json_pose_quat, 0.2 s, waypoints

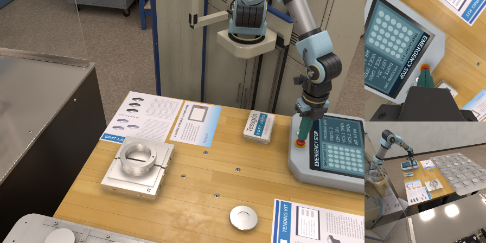R 653 -290 85, 0 0 -100, -31 -95 0, 0. Camera 1144 -999 847, -64 37 -67, 51 86 -1
{"arm": {"position": [0.653, -0.290, 0.085], "rotation": [0.002, -0.988, 0.155, 0.000], "gripper": 0.000}}

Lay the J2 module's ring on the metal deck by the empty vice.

{"arm": {"position": [0.647, -0.305, 0.111], "rotation": [-0.001, -0.986, 0.168, -0.008], "gripper": 0.040}}
